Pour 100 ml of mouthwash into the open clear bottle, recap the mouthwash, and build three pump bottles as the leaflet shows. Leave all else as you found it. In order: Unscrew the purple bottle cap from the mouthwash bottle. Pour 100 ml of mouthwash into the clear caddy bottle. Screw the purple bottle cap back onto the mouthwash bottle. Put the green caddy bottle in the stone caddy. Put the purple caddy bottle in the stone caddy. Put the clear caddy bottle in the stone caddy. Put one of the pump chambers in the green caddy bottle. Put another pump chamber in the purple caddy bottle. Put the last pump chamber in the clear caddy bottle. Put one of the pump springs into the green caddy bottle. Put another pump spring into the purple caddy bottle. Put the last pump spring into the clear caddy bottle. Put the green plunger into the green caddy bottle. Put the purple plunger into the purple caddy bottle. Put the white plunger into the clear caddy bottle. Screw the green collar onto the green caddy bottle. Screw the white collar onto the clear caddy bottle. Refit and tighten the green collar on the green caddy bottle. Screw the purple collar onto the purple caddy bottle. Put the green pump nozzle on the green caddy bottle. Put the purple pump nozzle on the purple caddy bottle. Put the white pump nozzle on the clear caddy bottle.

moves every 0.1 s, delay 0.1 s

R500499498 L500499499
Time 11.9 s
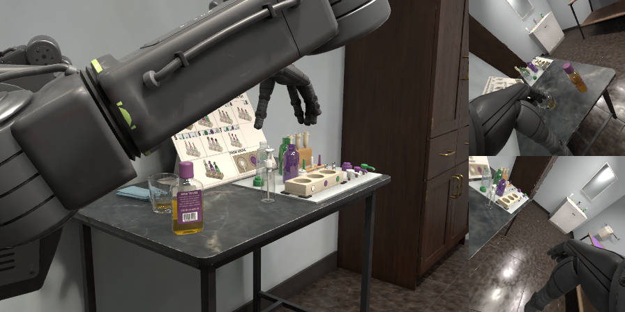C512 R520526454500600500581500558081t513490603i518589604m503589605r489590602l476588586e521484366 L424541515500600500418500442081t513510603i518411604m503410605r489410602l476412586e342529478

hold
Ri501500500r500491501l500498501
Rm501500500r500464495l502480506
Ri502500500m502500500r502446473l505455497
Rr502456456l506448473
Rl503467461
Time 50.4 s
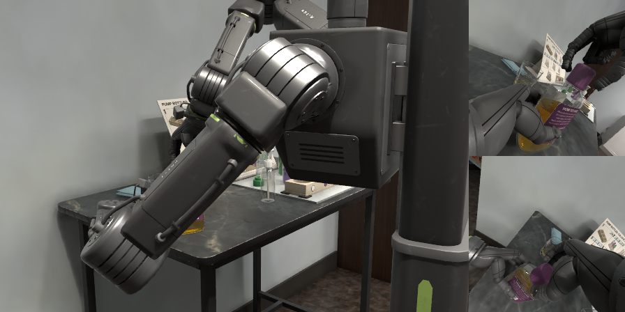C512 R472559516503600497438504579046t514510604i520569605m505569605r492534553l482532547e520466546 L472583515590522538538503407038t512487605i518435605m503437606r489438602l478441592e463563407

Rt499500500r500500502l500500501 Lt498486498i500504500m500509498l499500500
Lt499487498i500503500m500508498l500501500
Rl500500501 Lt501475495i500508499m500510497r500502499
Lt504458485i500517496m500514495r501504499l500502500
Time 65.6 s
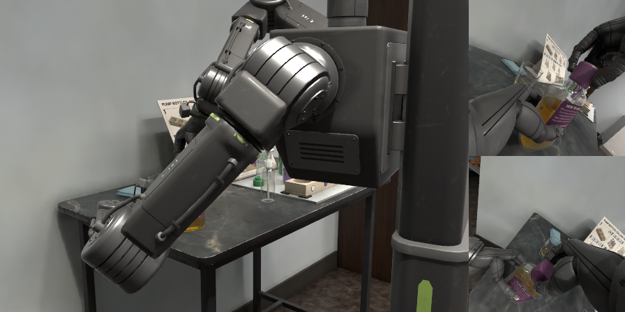C512 R473559517498600496438502578030t512519605i520561606m505561606r492534555l482533550e522470552 L472582515590523538538504407037t516486605i512436605m501437606r489438602l477440592e463563407

R502499499501459502500t502526491i498485496m499487495r500500497e529510530 Lt501453477i503525493m503518493
R502499499501444502500t501524491l501500498e544529547 Lt497460483i500520495m502516494r500504499
R502499500501435502500t499522492i499486496m500490497r500500498l500500498e556541555 Lt496467489i502515497m501514496r500503500
R502499501501430503500t495520493i500488497m501494498r500500498l500500498e558544549 Lt494475494i501510499m501511497r500502500
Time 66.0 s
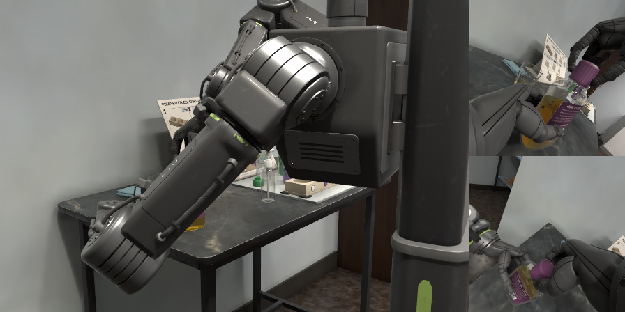C512 R473559516500600496410501543025t520521604i519561605m504556604r492534553l483533547e533476564 L472582515590522538538504408038t516487605i517436605m503437605r490438602l477441592e464563407

R502499501501432504500t489517494i500489497m501497499r500500498l500500498e550538536 Lt493483497i501505500m501508498r500501500l501500500
R502499500500435504500t484513496i500491498m501500500r500500498 Lt494486498i501503500m501507499
R501498500500440504500t486508498i501492499m501502501r500500498l500501498e519502507 Lt496488498i500502500m501506499r499500500
R499497500500446504500t496501500i501492499m500499500r500500498e510509506 Lt501481497i500504499r500501500l499500500
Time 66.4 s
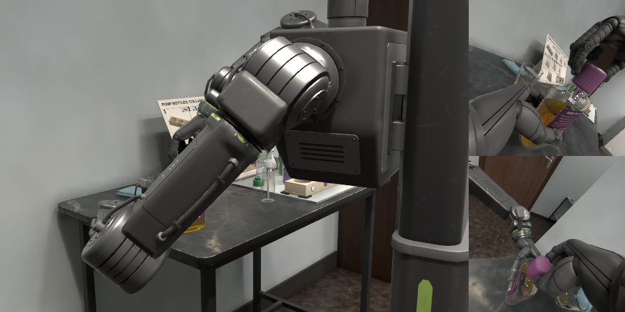C512 R475559517501600497404500471014t509530601i519558605m505554603r492533550l482533545e545484573 L472583515590523538538503408040t509490605i518438605m503438606r490437602l478439592e463563407

R497496500499450505500t505498502i500496500m500498500r500501498l500501498 Lt505469492i499509498m501508497r500502500l499501500
R498498500499449504500t505490503i500504501m500503501r500500504l500499504 Lt507455483i499517495m500513495r500505499l499502500
R500499499499442503500r500500505 Lt511442468i499526491m500519493r500507498l499504500
R502499498499435503500i501506501 Lr500508498
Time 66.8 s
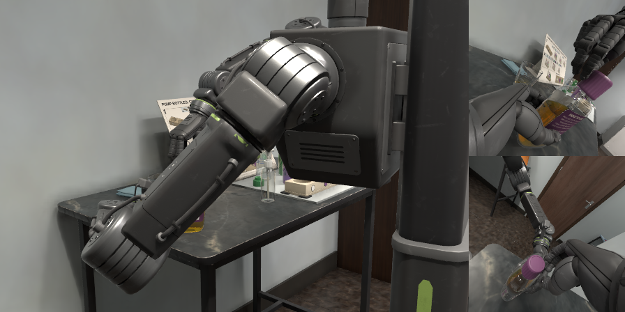C512 R473559517499600498435498424018t512525604i519556605m505556604r492533551l482533546e545493576 L472583515590523538538504408038t510488605i518438605m503437606r489436602l477437592e463563407

R502498497499430503500i501503500e465532492 Lt510445470
R501498497499428503500r500500502l500500501 Lt507450476i498523493m501517494r501506499l499504500
R501498497499427503500t500499500l500500501e449509477 Lt504457482i498519495m501515495r501505499
R501498498500435502500i500499500l500500501e452494474 Lt501465488i499515496m501513496r501503500
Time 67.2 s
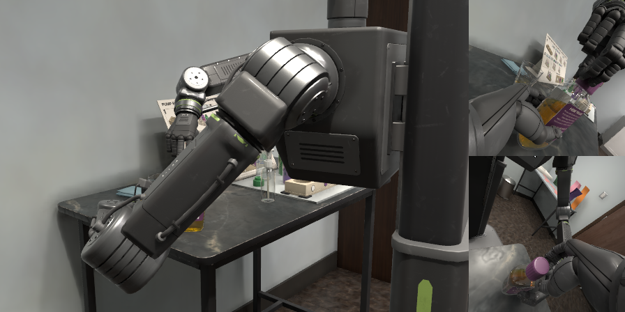C512 R474559517498600497505497400027t513521604i520561605m505558605r492533554l482533548e533502572 L472583516590523538538503408037t514487605i518437606m502437606r489438602l477440592e463563407

R501498498500456501500i500498500l500500501 Lt500473493i500511498m502511497r500502500l500502500
Lt498482497i501506499m502508498r500501500
Ri500497500 Lt496487498i501504499m501508498
Lt495489498i501503499m501507498l500501500
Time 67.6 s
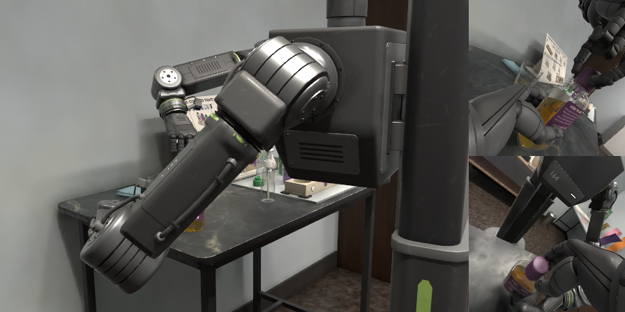C512 R474558517499600495550497414027t513520604i520561606m505558605r492533555l482533550e525500567 L472583515590523538538503407039t515488605i517436606m503437606r489437602l477440592e463563407

Ri500497499 Lt496483497i500508499
Rt500498500i500499499m500502500 Lt498469492i500515497m501511497r500502500l501501500
Rt500492500i500505499m500508500e498496498 Lt502453479i499526492m501517494r501505499l501503500
Rt500490500i499510500m500510500 Lt504445468i499532488m501521492r501507498
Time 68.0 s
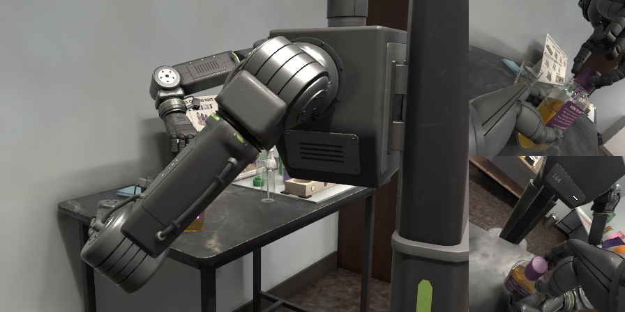C512 R474558517499600496551497414028t512519604i520560605m505559605r492533555l482533550e525499567 L472583515590523538538503407038t514487605i518436605m503437606r489437602l477440592e463563407

Ri499510500
Ri500505500 Lt504447470i499530489
Lt504449473i498525492m500519493r500506499
Ri500499500 Lt503454480i499521494m500516494r500505499l501503500
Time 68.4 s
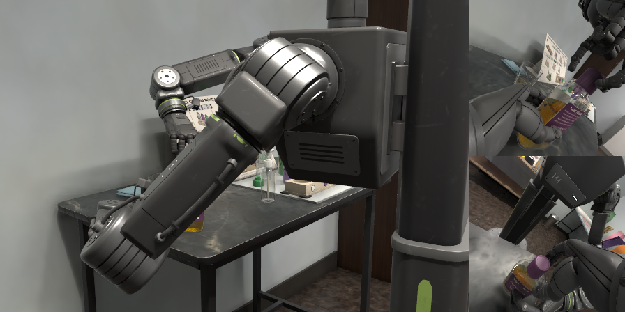C512 R474558517499600496551497414046t512510604i520570605m505568605r492533555l482533550e525498567 L472583515590523538538503407037t513487605i517437605m504437606r490438602l477440592e463563407

R501500500500505500500 Lt501462486i501517496m500514495r500504500
R501500500500512500500e507496504 Lt499470491i500512498m501512496r500503500l501502500
R501500500500528500500 Lt497479495i500507499m501509497r500502500l501501500
R501499499500544499500 Lt497485498i500504500m501508498l501500500
